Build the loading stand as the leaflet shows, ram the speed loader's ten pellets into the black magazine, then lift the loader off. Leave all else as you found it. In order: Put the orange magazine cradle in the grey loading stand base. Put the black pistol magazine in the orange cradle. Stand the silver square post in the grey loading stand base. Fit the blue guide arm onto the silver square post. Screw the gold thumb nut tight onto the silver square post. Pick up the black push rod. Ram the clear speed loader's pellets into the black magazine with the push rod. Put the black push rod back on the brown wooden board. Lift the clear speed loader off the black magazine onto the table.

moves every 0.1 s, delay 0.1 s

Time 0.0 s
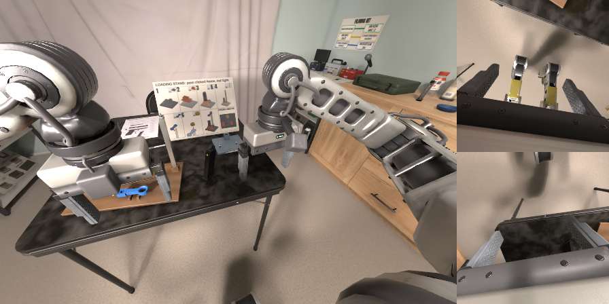C538 R522568319500600500407500463110e588544316 L457563291500600500593500537110e394531262

hold
R500498500 L500498500
R500492500e500492500 L500492500e500492500
R500485500e500484500 L500485500e500484500
R500479500e500480500 L500479500e500480500
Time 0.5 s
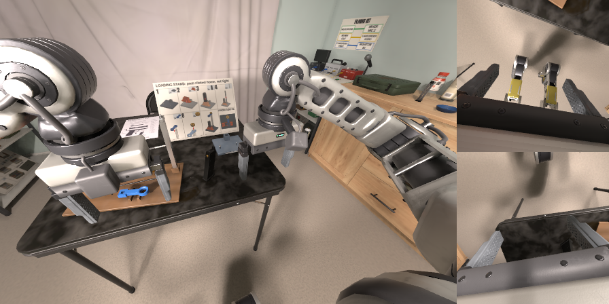C538 R522567319500600500407500463110e587545316 L457563291500600500593500537110e394531262

R500474500e499478501 L500475500e501477500
R500476500e499478501 L500477500e500478500
R500482500e500482500 L500481500e500482500
R500483500e500483500 L500482500e500483500
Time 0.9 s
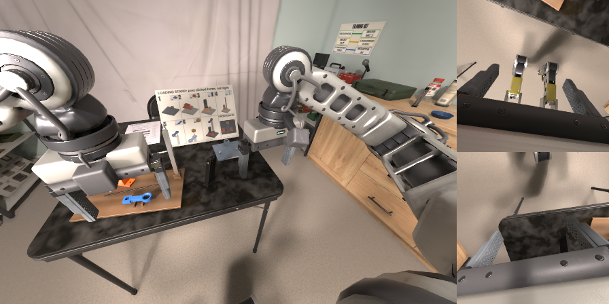C538 R522566319500600500407500463110e587544316 L457562291500600500593500537110e394530263

R500483500e500483500 L500483500e500483500
R500483500e500483500 L500483500e500483500
R500483500e500483500 L500483500e500483500
R500484500e500483500 L500483500e500483500
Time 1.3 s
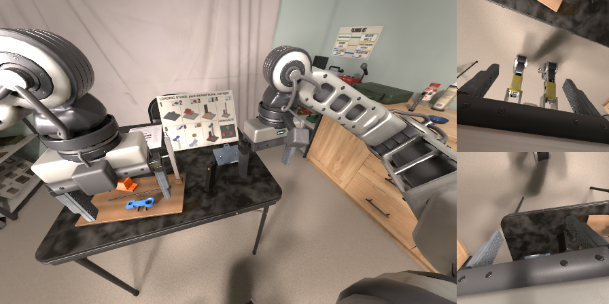C538 R522566319500600500407500463110e587544316 L457561291500600500593500537110e394530263

R500485500e500484500 L500485500e500484500
R500486500e500485499 L500486500e500485500
R500486500e501484499 L500486500e499484499
R500490500e502486498 L500490500e499487499
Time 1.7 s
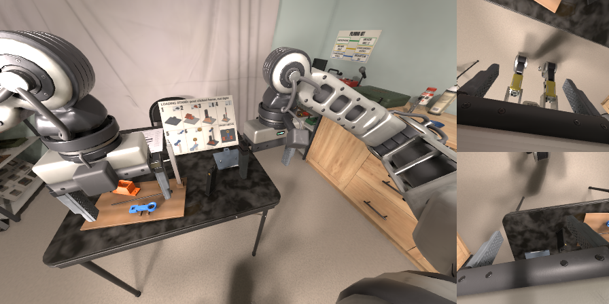C538 R522567319500600500407500463110e587544316 L457562291500600500593500537110e394531263

hold
hold
R500500500
hold
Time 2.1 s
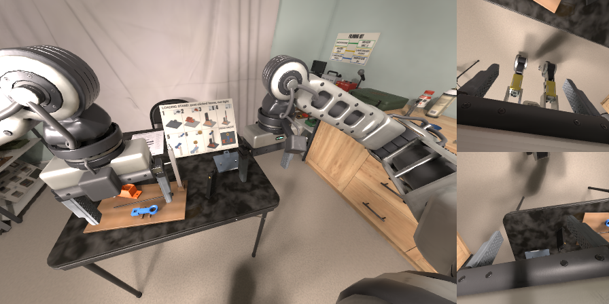C538 R523569319500600500407500463110e588545316 L457564291500600500593500537110e394531262

hold
R500491500500500500460e500492502 L498486499500493500460e498483497
R500484500500500500460e500485503 L494474498500485500460e494466490
R500482500500500500460e500484502 L488470495500479500460e490457480
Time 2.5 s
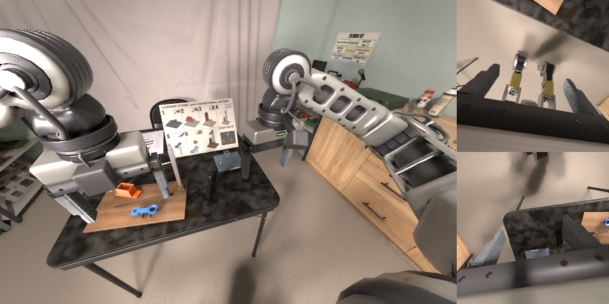C538 R522565319500600500407500463083e588543316 L456560290500600500590500544092e394528262

R500485500500500500480e500486502 L481473492500475500473e487458471
R500492500 L474481490500473500500e484470466
L471490488500475500500e483488468
L476499490500482500500e485500476
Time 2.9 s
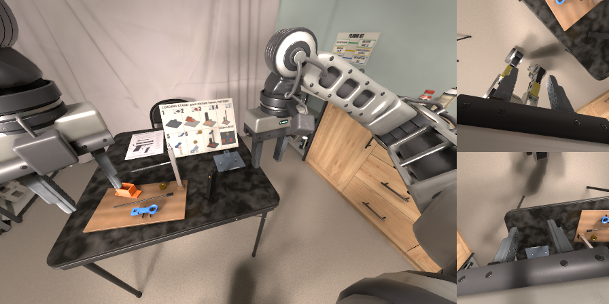C538 R522560319500600500407500463049e587537317 L446550287500600500567500574050e388511250

R500500500 L483506494500489500500
L492505497499494500500
L498502499
hold
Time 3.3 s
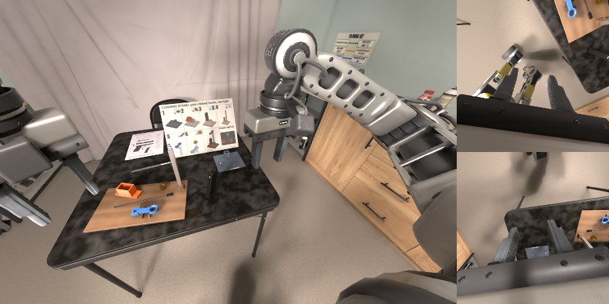C538 R523561319500600500407500463049e588537317 L440551284500600500554500584050e384512243

L500500500
B499500501
B491500510
B478500525
B463499542
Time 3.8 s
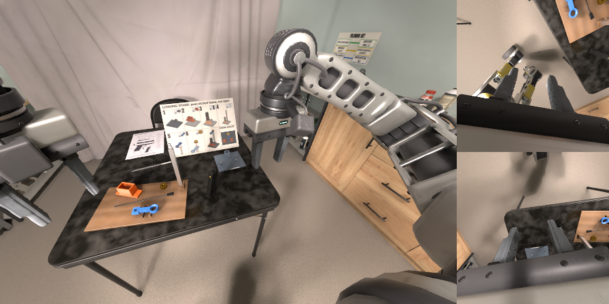C538 R523561319500600500407500463049e588537316 L440551284500600499555501584050e384512242

R499498497 L499499497501500500500 B451498554
B445497560
B446497560
B452497554
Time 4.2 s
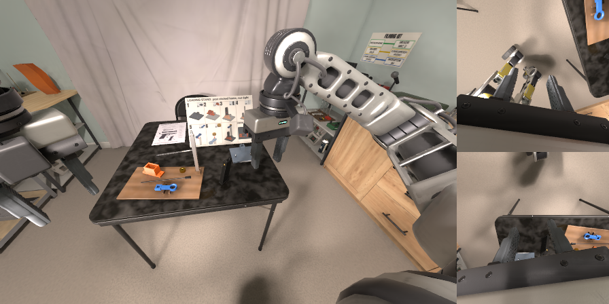C538 R522560319500600500407500463049e587537317 L440551284500600500555500584050e383512243

B462498543
B476499527
R500501502 B493500512
R501501502 L501501503 B509500510
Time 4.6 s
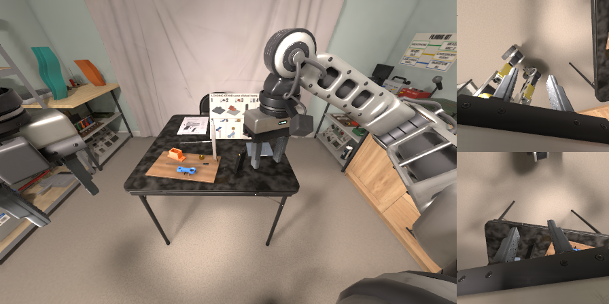C537 R522560319500600500407500463049e587537318 L440551284500600500555500584050e383513243

B523500521
R499501502 L499501501 B534501536
B545502550
R498501501 L498500500 B553503559
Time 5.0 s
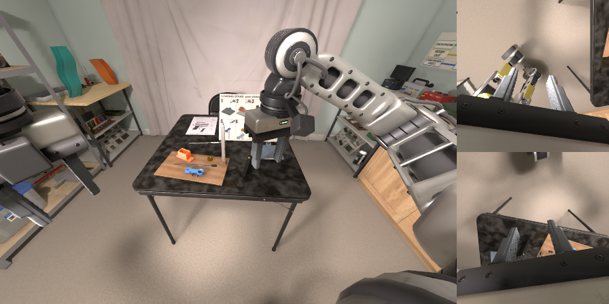C538 R522560319500600500407500463049e587537317 L440551284500600500555500584050e383512243

B558503565
R499500500 B559504567
B558504565
B553503559
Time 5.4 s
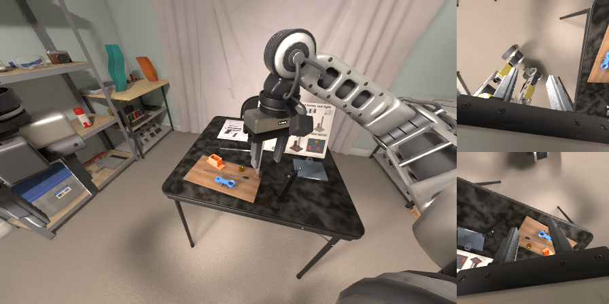C538 R522561319500600500407500463049e587537317 L440551284500600500555500584050e383512242

L500500500 B545502551
B535502539
B523501525
B509500511
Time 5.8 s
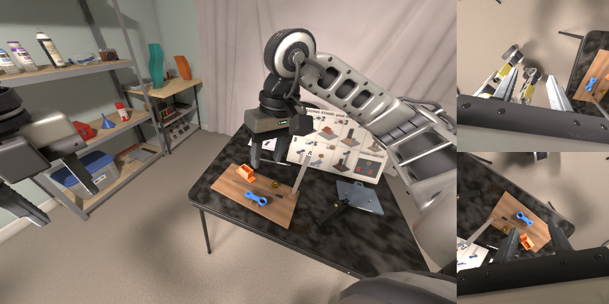C538 R522561319500600500407500463049e587537317 L440551284500600500555500584050e383512242

R502499498 L502499499 B503500497
R502499498 B504500485
B510500474
R500501502 L500501502 B516499464
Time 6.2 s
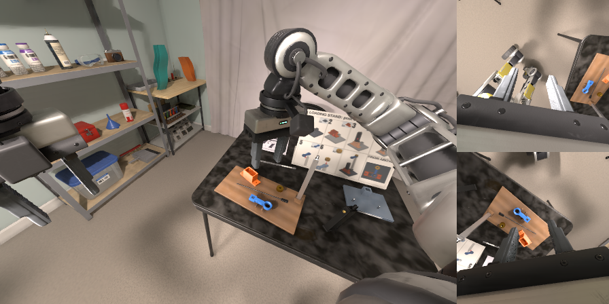C538 R522560319500600500407500463049e587537317 L440551284500600500555500584050e383512243

B520499454
L501500501500501500500 B524499446
R501500500 B527499439
B529498433
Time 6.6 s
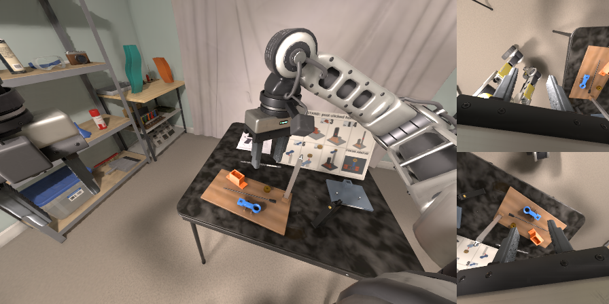C538 R523560319500600500407500463049e587537317 L440551284500600500555500583050e383512243

B530498428
B531498425
B532498423
B533498424
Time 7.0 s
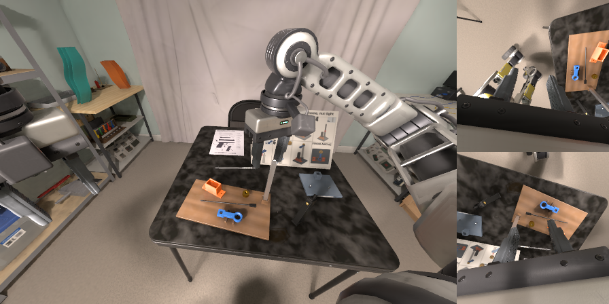C538 R523560319500600500407500463049e588537317 L441551284500600500555500583050e384512243

L501500501 B532498426
B530497429
B528498433
B525499439
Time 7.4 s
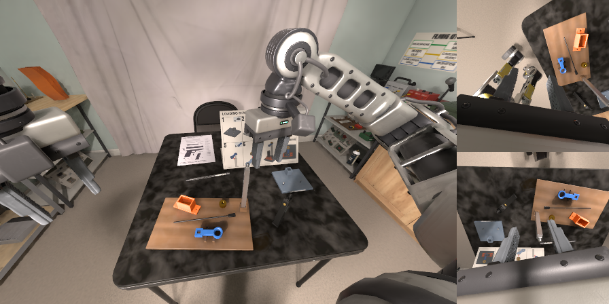C538 R523561319500600500407500463049e588537317 L441551285500600500555500583050e384512243

L499500499 B522499447
B518499457
B514499466
B510500476
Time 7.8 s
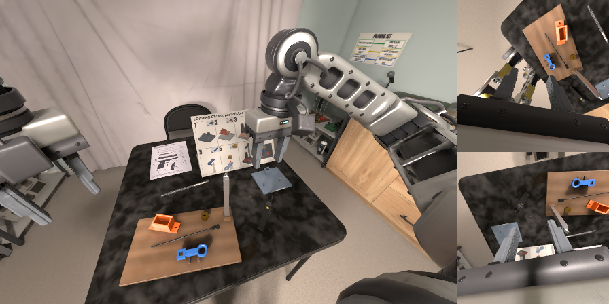C538 R523561319500600500407500463049e588537316 L440551284500600500555500583050e384512243

R499500499 B506500487
L499500499
hold
hold
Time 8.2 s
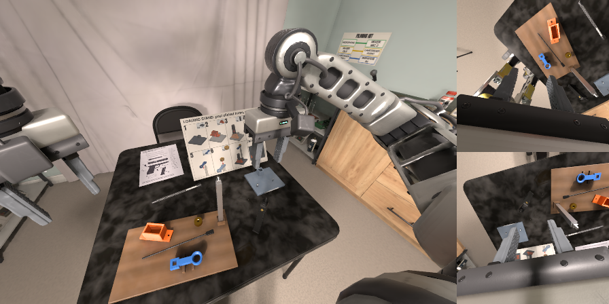C538 R523561319500600500407500463049e588537317 L440551284500600500555500583050e384512243

hold
hold
R495498508500502500512e498494502
R489497518500506500500e492488505
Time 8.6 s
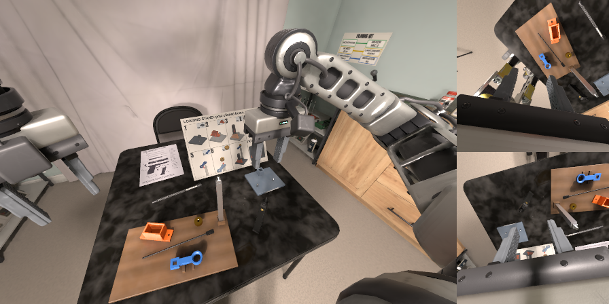C538 R522561319500600500407500463049e587537317 L440551284500600500555500583050e383512243

R481501531500510500500e486486508
R473508540500514500500e480482510 Le500498499
R468514543500519500500e476478510
R465517542501522500500e468481511
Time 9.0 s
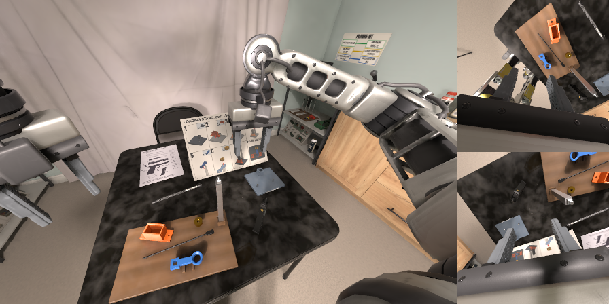C538 R512563334500600499402500481061e581531320 L440551284500600500555500583050e383512243

R464520537501523501500e465493511
R463523532501523501500
R463524527501523500500
R463524521501523500500
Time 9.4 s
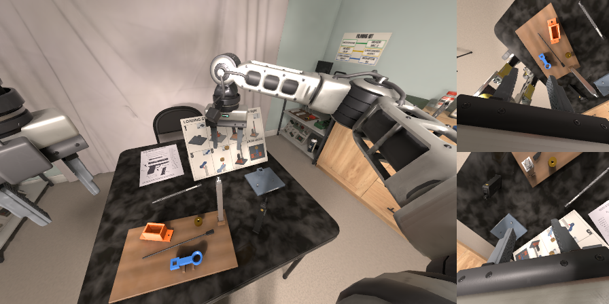C538 R497572349501600499401501515061e566527325 L440551284500600500555500583050e383512242

R464525515501523501500
R464527510501523501500
R464527504501523501500
R464527498501523500500
